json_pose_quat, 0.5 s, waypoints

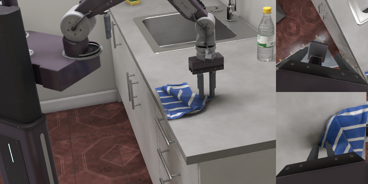R 233 -587 14, 0 0 -100, -72 69 0, 28. L 343 -24 128, 0 0 -100, 0 -100 0, 110. Camera -1067 -1239 787, 72 53 -46, 55 -83 -9
{"right": {"position": [0.233, -0.587, 0.014], "rotation": [0.000, -0.391, 0.920, -0.001], "gripper": 0.028}, "left": {"position": [0.343, -0.024, 0.128], "rotation": [0.001, -1.000, 0.000, 0.001], "gripper": 0.110}}

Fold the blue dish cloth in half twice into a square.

{"right": {"position": [0.233, -0.587, 0.011], "gripper": 0.012}, "left": {"position": [0.343, -0.023, 0.128]}}
